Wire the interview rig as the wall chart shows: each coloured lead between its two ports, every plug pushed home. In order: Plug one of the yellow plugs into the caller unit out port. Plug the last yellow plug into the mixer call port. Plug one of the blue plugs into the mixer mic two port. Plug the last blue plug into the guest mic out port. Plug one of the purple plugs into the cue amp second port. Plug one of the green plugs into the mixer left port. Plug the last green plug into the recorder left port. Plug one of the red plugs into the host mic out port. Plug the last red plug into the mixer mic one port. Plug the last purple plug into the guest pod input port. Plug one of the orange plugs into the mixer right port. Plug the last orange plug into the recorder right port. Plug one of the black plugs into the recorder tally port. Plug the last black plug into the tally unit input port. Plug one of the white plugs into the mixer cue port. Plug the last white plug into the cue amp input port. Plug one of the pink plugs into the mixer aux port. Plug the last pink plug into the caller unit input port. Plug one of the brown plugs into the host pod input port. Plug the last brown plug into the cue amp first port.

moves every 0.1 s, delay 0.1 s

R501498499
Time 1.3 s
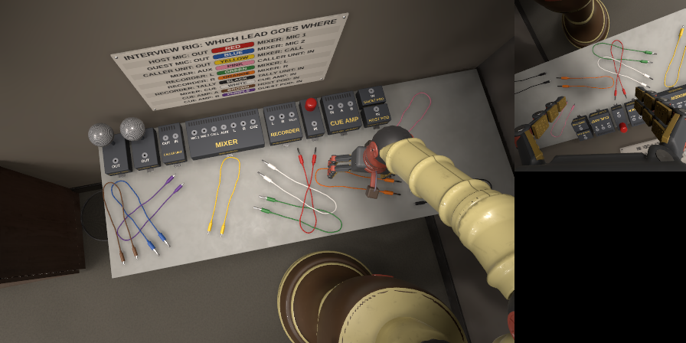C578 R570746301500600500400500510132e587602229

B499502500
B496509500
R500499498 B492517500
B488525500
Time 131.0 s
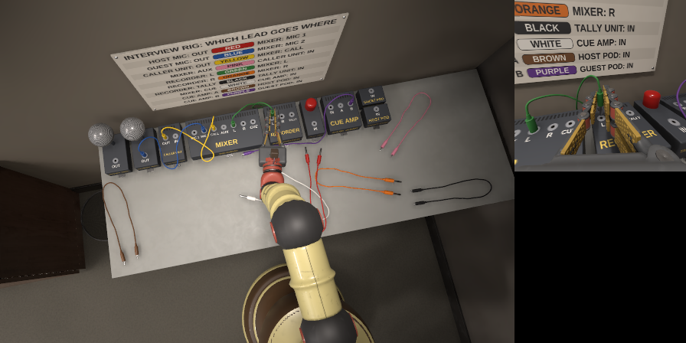C578 R513796362501508600600500499012e523691260

R501504499
R502504499
R501504498
R501504498
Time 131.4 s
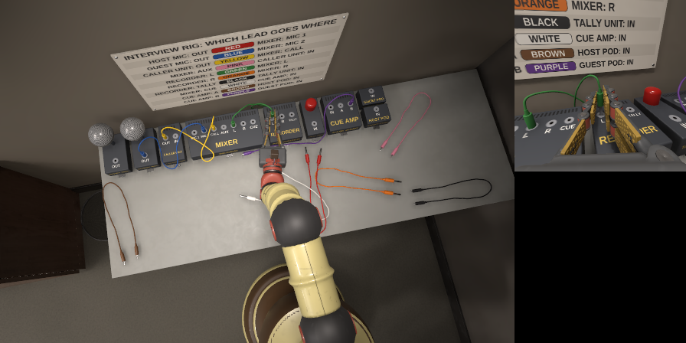C578 R513799362501508600600500499012e523694261

R501504499
R501504499
R502504498
R502505498
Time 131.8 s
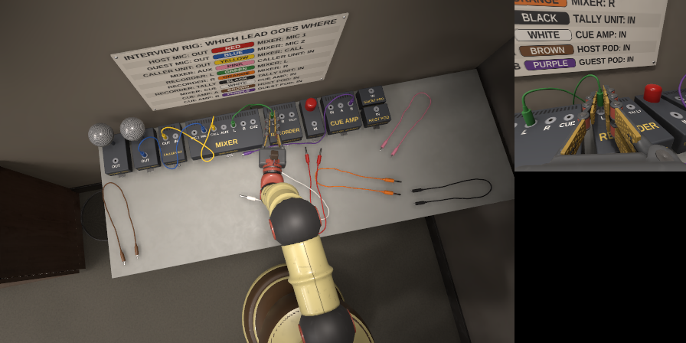C578 R513800362501507600600500499012e523696262

R502507498499500500500
R502508497
R502507497498500500500
R502509496
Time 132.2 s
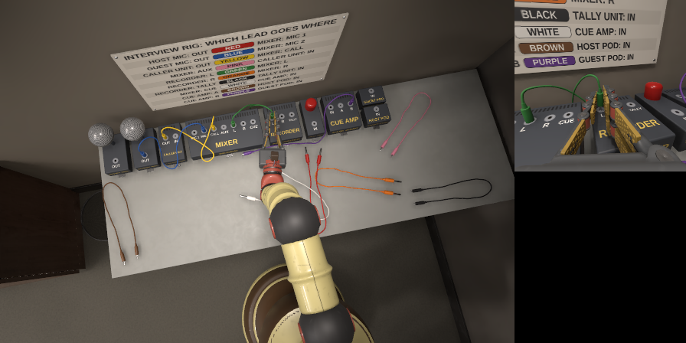C578 R513802362501507600600501499012e523698263

R502511495
R502513495
R502515496
R502516496
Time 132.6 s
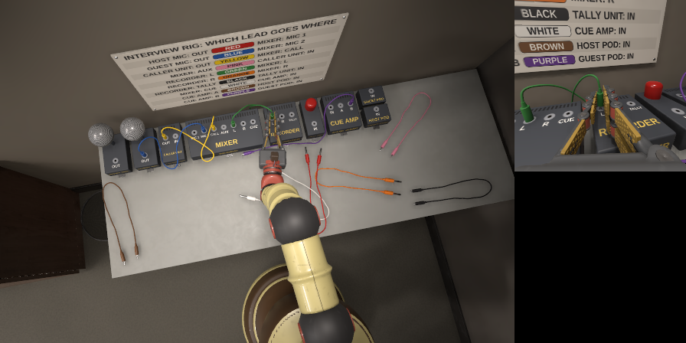C578 R513803362501506600600501499012e522699263

R502515495
hold
hold
R502502495
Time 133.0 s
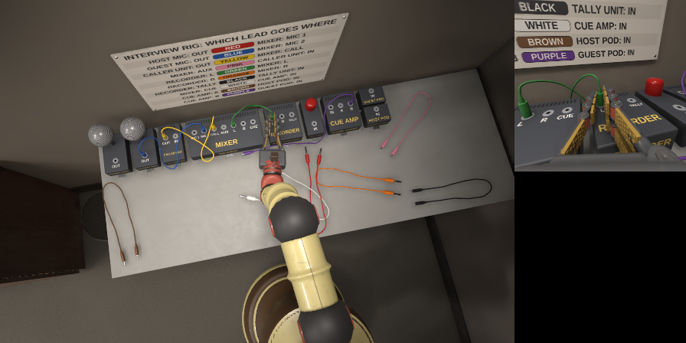C578 R513805363501507600600501499012e522701264

R501498496
R501497495
R501497495
hold
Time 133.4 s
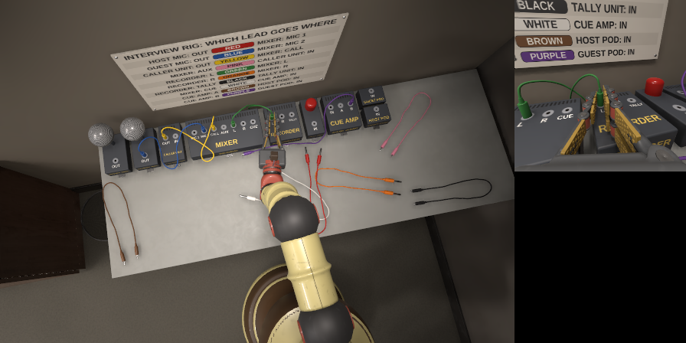C578 R513805363501508600600500499012e522699263

hold
R501497498500500500500
hold
hold
hold
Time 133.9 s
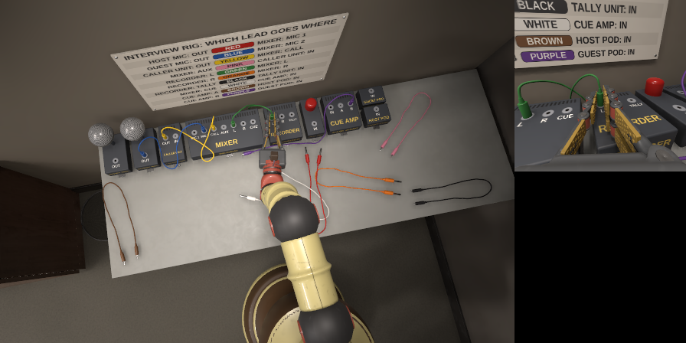C578 R513805363501508600600500499012e522699263

R501498499
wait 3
R501498499500500500514
R501498499500500500511
hold
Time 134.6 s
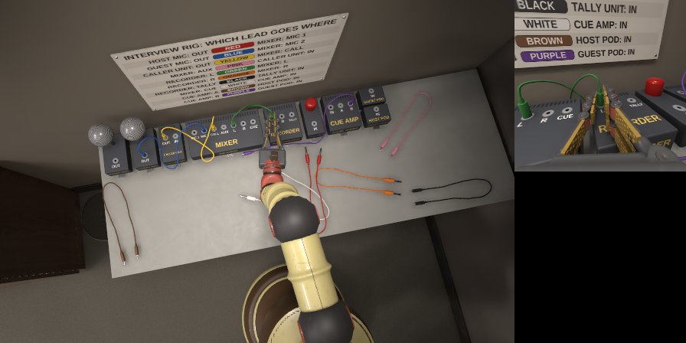C578 R513805363501509600600500499012e522699263

hold
hold
hold
hold
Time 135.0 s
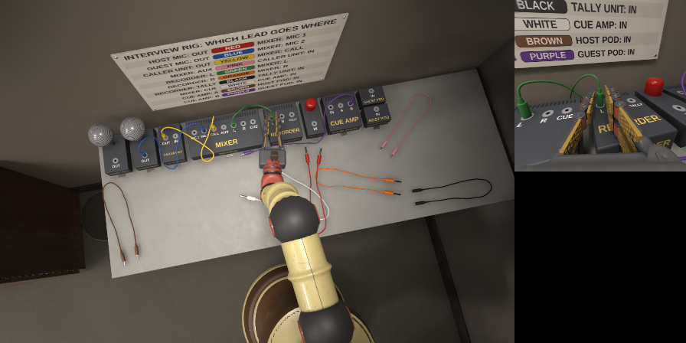C578 R514805363501509600600500499023e522699263

hold
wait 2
R500492482
R499486467499501501506
R500482466498507502500
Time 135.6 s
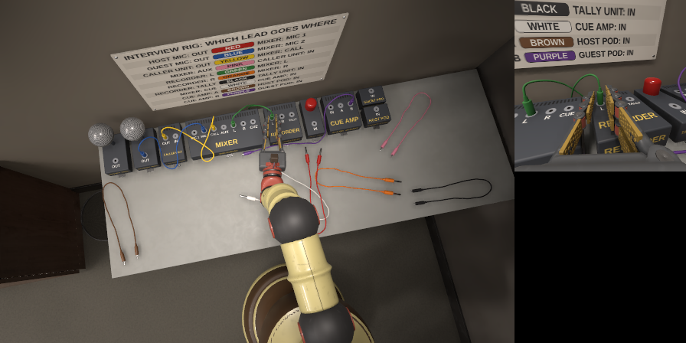C578 R513804358501509600600500499023e522698262

R502482475498513504500
R502484483498516505500
R502485487498518507506
R502485488498519508500
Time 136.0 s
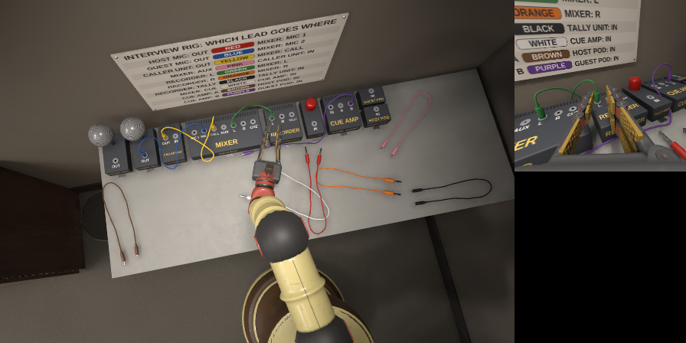C578 R514797348518513598598506481029e515688254

R502484489498518509496
R503484489499517510500
R504485490500517511500
R505486492500517511500
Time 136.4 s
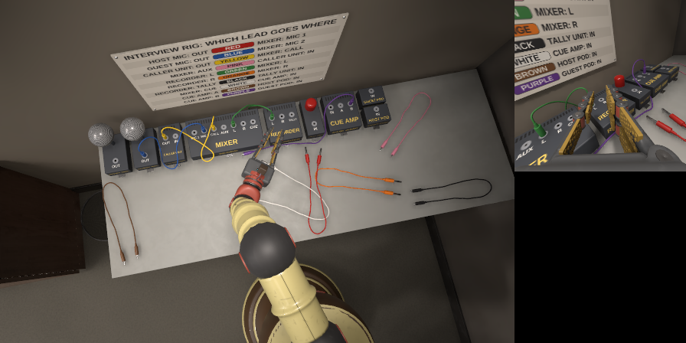C578 R515792344539519590589518457025e508682247

R506488493499517511500
R507489493500516512500
R509489493500516512500
R510490494500516513500
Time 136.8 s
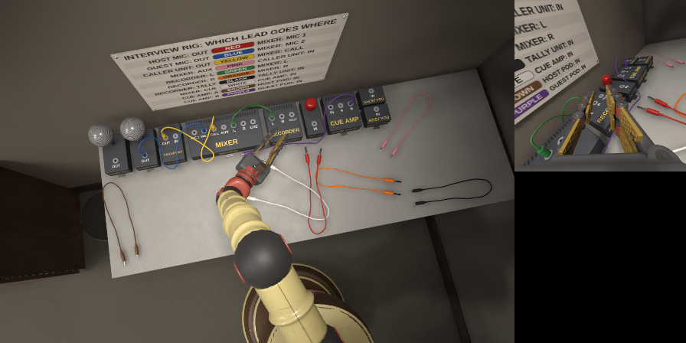C578 R518787341555528578572531438025e505676243

R509491495501515513500
R509492496501515513500
R510493497501515513500
R510493498501515513500
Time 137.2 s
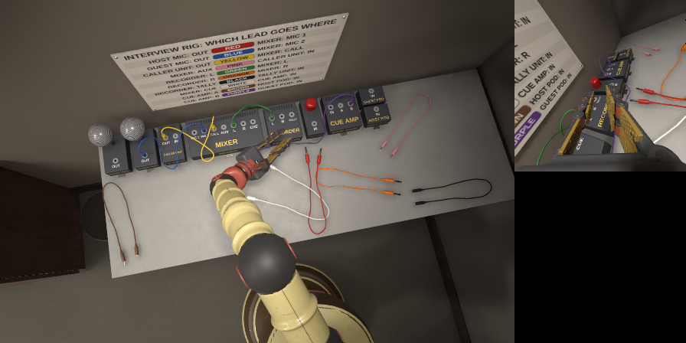C578 R522784339566541563546544423025e508671242

R511493498501514513500
R510494497500514513500
R510494498501514513500
R510495498501514513500
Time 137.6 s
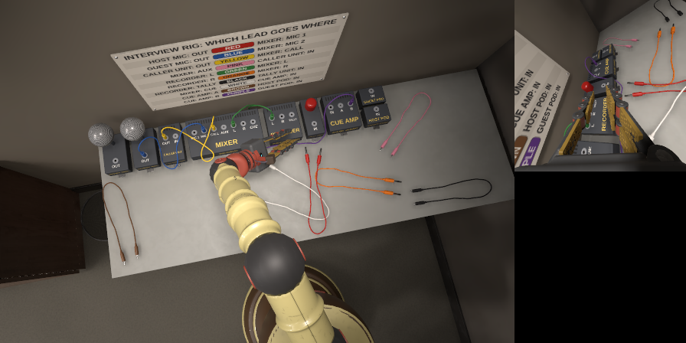C578 R526783339569552551523551417025e511668241

R510495498501514513500
R510495499502514514500
R510496498502514514500
R510495498502513514500
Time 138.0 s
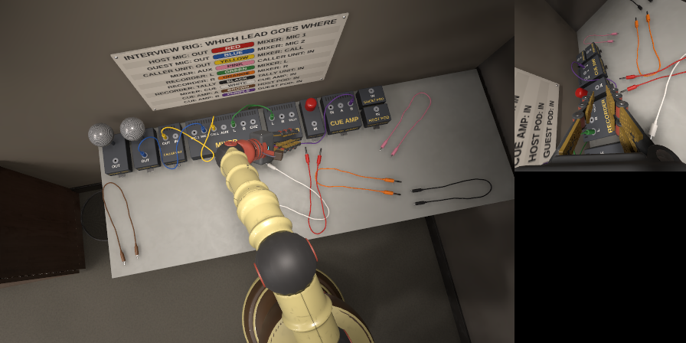C578 R530782338566565538495554416025e516665242

R509494498502513514500
R510495498501514513500
R509496499501513513500
R510497499502513514500
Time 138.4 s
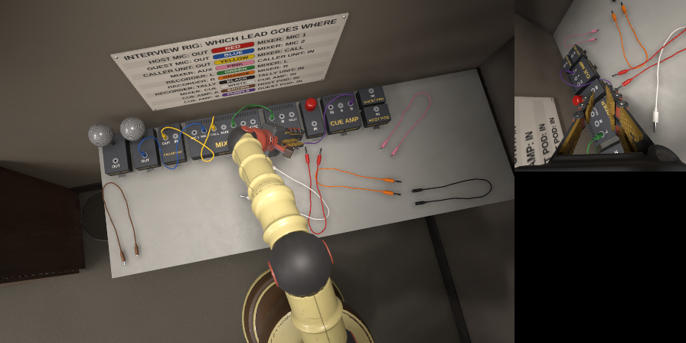C578 R533780338559576527468552421025e521662242

R510497499502514514500
R510496499502514514500
R510496499502513513500
R510497498502513513500
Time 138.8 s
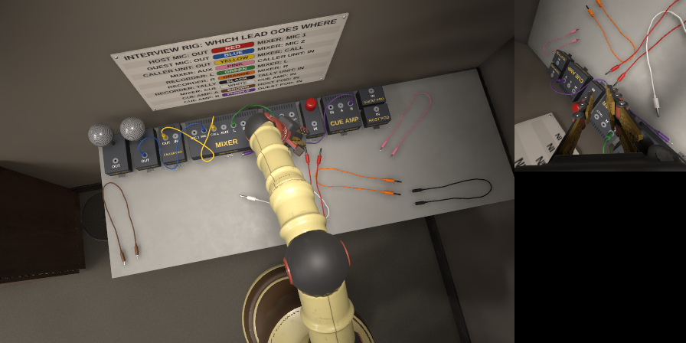C578 R537780338546587518443545432025e528660242

R510498498502514513500
R510498499502514513500
R510499499502514514500
R509501499502514514500
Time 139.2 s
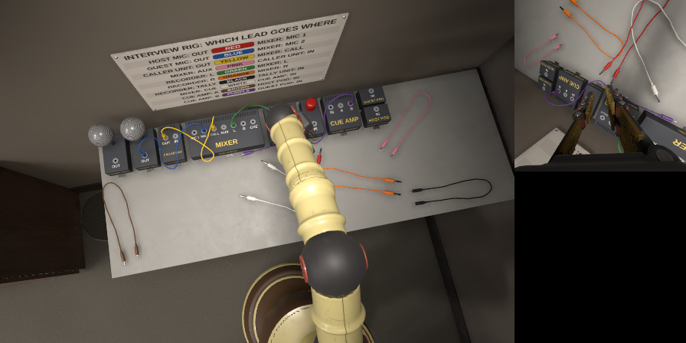C578 R541780338532594513422534447025e535658242

R509502498502514513500
R508504498501514513500
R507505499501514513500
R505506500501513512500
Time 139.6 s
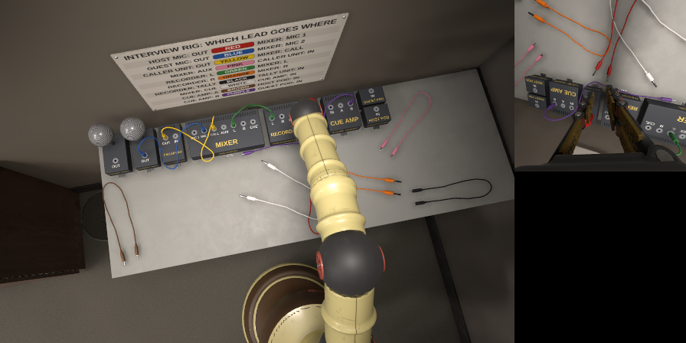C578 R544782338515598509408517466025e542657242

R504506499501512510500
R502505498501510509500
R501504498500508507500
R501505498500505505500
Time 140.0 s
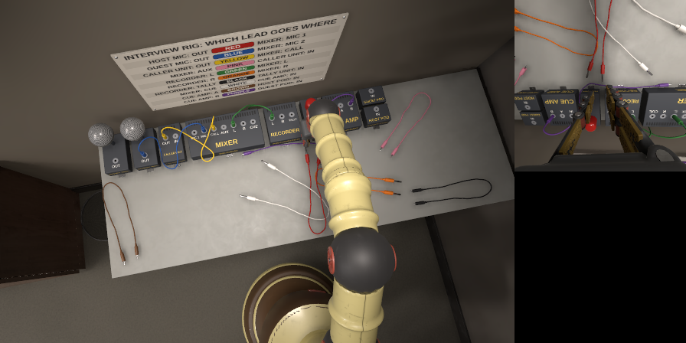C578 R545785338502600509402504482025e547658243

R501506499500503504500
R501503499500502502500
R501499499
hold
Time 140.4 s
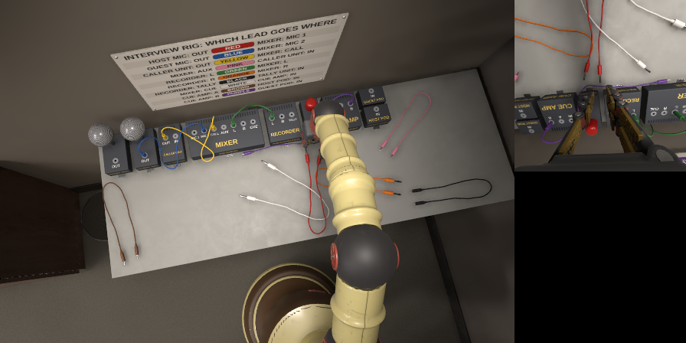C578 R545787338498600508401500487025e548659245

hold
R501509495
R502520490
R502529486
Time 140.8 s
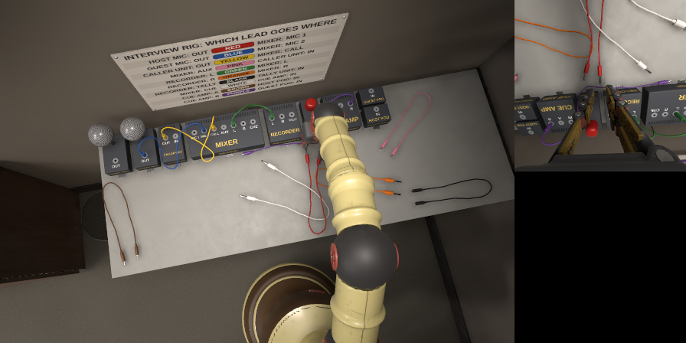C578 R545790337499600508401500486025e548660245

R501532486
R502534484
R502532486
R503528489
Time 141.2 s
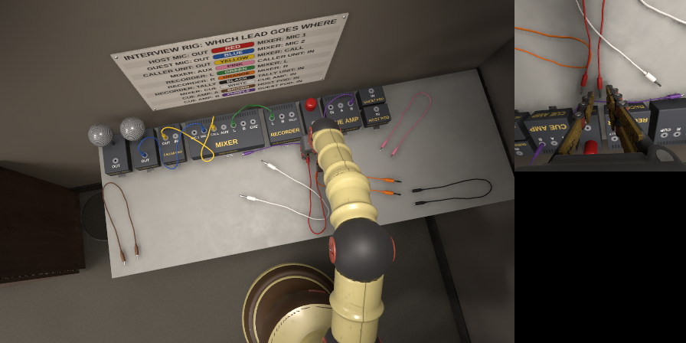C578 R546805331499600508401500486025e548663248

R503525493
R502521495
R501516496
R500509498
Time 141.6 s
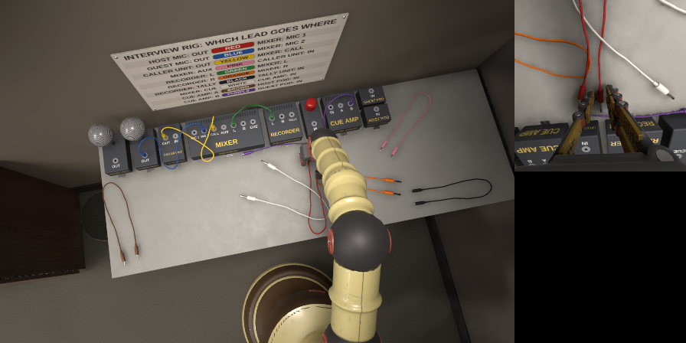C578 R547815329498600508401500486025e549668251

R500506498
R501502499
R501501499500500500475
hold
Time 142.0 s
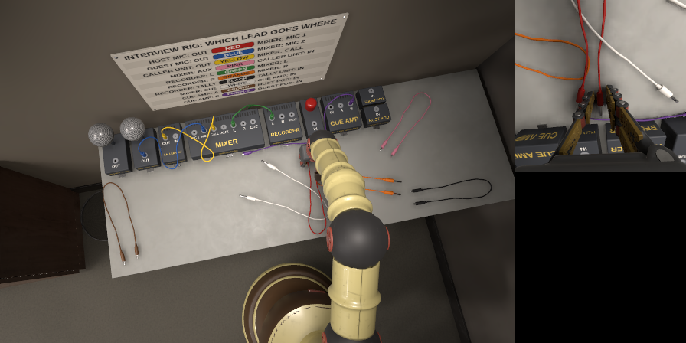C578 R547818329498600508401500486025e549670253

hold
hold
hold
hold
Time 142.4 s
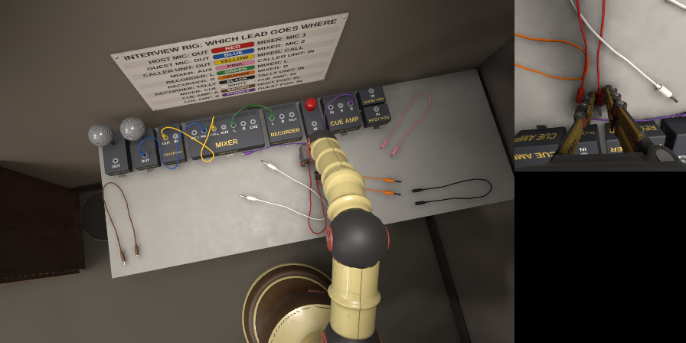C578 R546818329498600508401499487019e549670253

hold
hold
hold
hold
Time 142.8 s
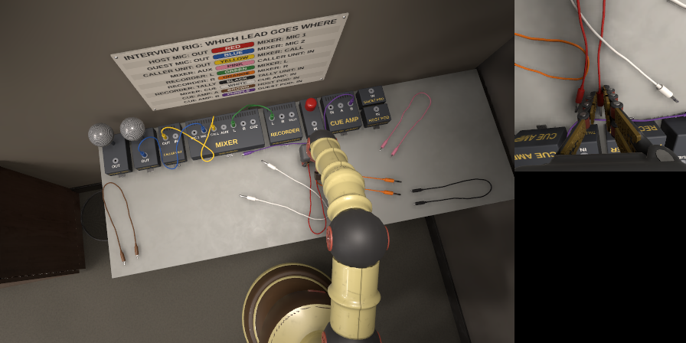C578 R546818329498600508401499487013e549670253

hold
hold
R502484498
R502468497
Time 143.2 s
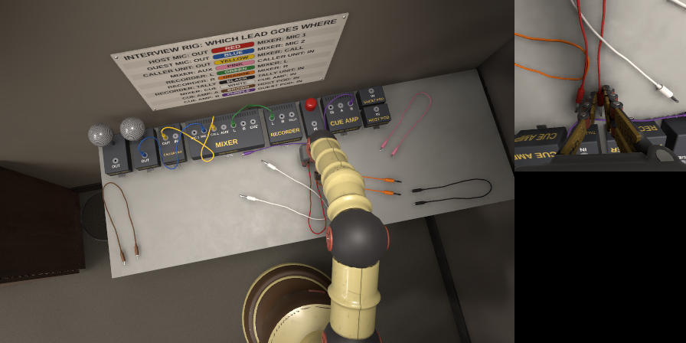C578 R546818329498600508401499486012e549670253

R502451498
R502445497500501500500
R501441500502502501500
R500442500505504501500
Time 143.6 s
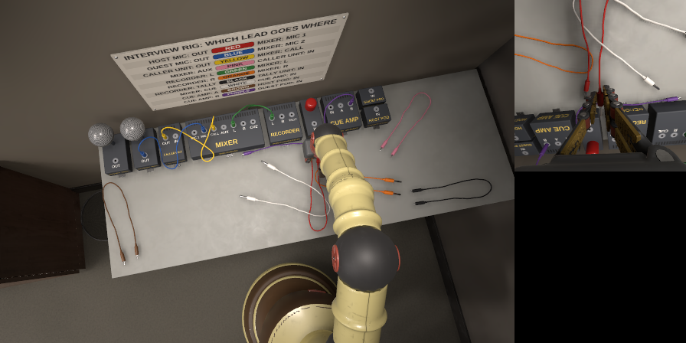C578 R547798328499600510401500487012e549660244

R497442498509508501500
R494441496512510502500
R493442493513511503500
R493443491513511504500
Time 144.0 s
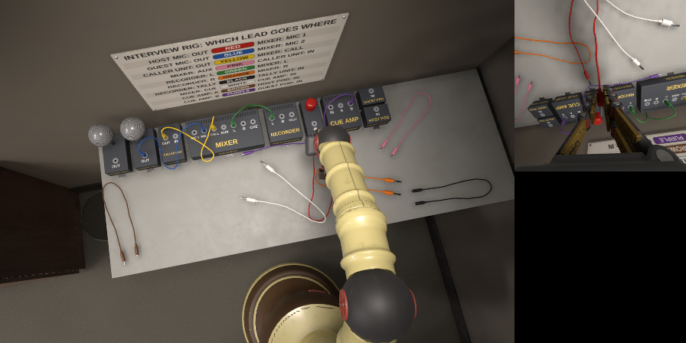C578 R545773327498597525400498499012e549647227

R491444490513510504500
R489444489513509505500
R487445487514509506500
R485446484514508507500
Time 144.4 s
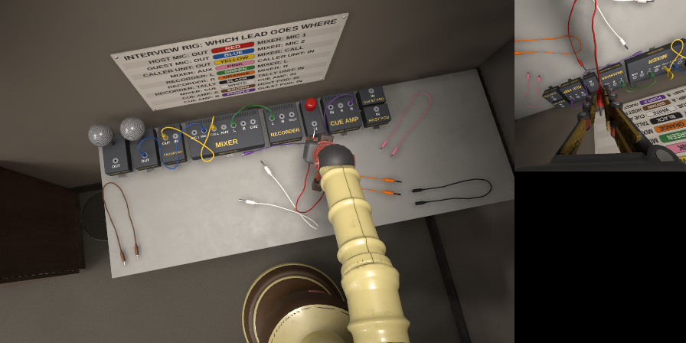C578 R541750323497590544401490513012e548637204

R483447482513507507500
R483448481513506508500
R482448481514506509500
R482448481514505510500
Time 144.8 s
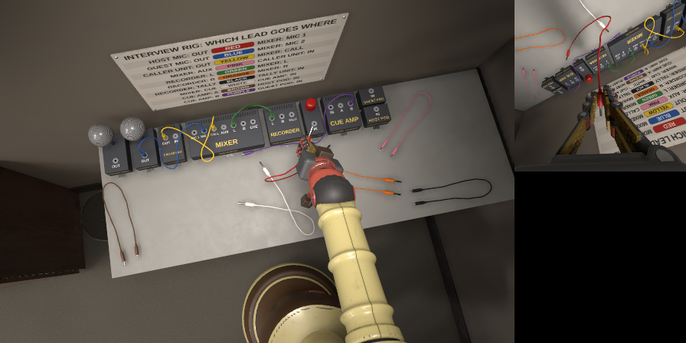C578 R533727315493578562405475520012e549631180

R481449481514504511500
R481449481514504512500
R481451481514503513500
R481452481513502514500e509503462
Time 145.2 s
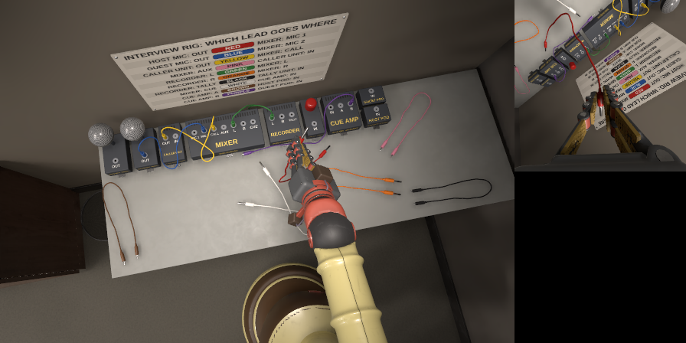C578 R525706308486561578412456519012e552631158

R480454481513501514500e510504465
R479454481514501514500e512507467
R478457481514500514500e513510470
R479459481512499513500
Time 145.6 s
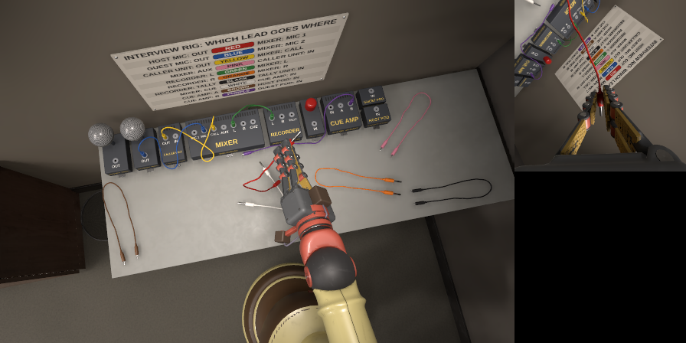C578 R516687300477541588424435510012e557634142

R483470485508498510500
R487483491505498506500
R490491495504498505500
R491491495503498504500
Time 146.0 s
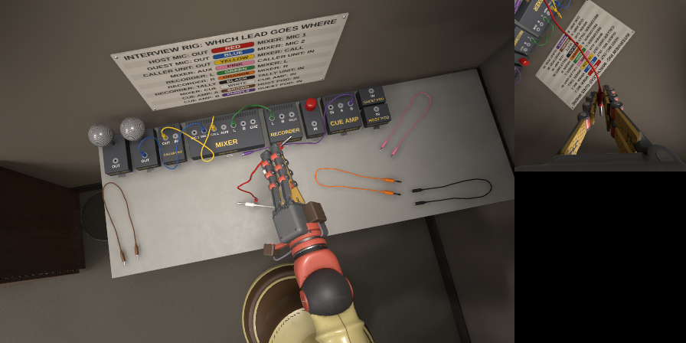C578 R510676295471527592433426501012e561637134

R492490493503498504500
R492489493503498504500
R492490493503498504500
R487489493503496506500
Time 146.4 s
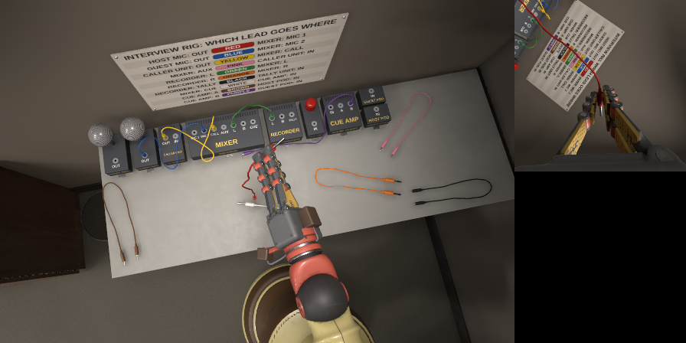C578 R506673293468522592438422497012e563638133

R476490490503494509500
R467491488503493511500
R459500488501492512500
R451512491498491512500
